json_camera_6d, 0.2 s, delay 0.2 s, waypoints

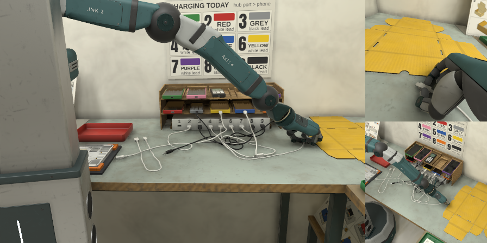R 396 73 981, 24 68 69, 91 10 -41, 1, tips 18 35 106, 19 58 108, 6 43 65. Base. Camera 1178, -3 -96 -29
{"arm": {"position": [0.396, 0.073, 0.981], "rotation": [0.345, -0.727, 0.594, 0.908, 0.097, -0.408], "gripper": 0.001, "thumb": [0.018, 0.035, 0.106], "index": [0.019, 0.058, 0.108], "middle": [0.006, 0.043, 0.065]}, "base": [0.000, 0.000, 0.000]}

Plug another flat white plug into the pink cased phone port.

{"arm": {"position": [0.381, 0.037, 0.961], "rotation": [0.356, -0.726, 0.588, 0.901, 0.099, -0.423], "gripper": 0.000, "thumb": [0.019, 0.042, 0.102], "index": [0.020, 0.049, 0.103], "middle": [0.006, 0.044, 0.064]}, "base": [0.000, 0.000, 0.001]}
